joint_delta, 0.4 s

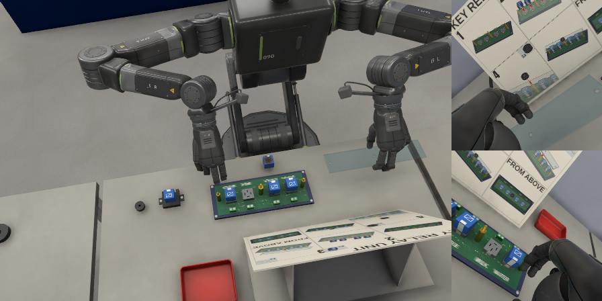R joints 122 68 -100 129 71 -76 64, 455 -251 82, 0 0 -100, 100 0 0, 39, tips 15 19 125, 24 74 125, 6 74 126, -10 40 66, -22 39 59. L joints 110 47 -84 118 68 -86 71, 504 153 102, 0 0 -100, -100 0 0, 49, tips 15 -15 124, 24 -78 125, 6 -78 126, -10 -43 56, -22 -41 51. Torso joints 190. Base. Camera 940 -235 923, -54 1 -84, 14 99 -8

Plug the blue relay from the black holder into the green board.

R499619496401542555282499t500501500i500500500m500499500r500500500l501501499 L501500501499501499500485t501478496i498512498m500511497r500500500l500500500 T499
